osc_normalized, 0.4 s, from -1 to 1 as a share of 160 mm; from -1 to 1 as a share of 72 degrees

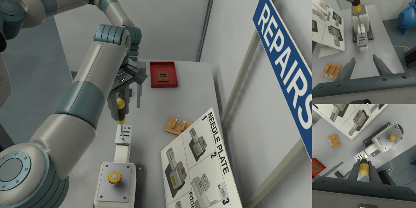R 510 108 266, 1 0 -100, -50 -87 -1, 29. L 476 257 130, 17 -65 -74, -97 -24 -1, 70. Base. Camera 724 -343 870, -15 64 -75, 96 27 4

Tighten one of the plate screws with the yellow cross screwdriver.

[0.004, 0.008, -0.028, -0.005, 0.003, 0.000, 1.00, 0.000, 0.000, 0.000, 0.000, 0.000, 0.000, -0.09, 0.000, 0.000, 0.000]
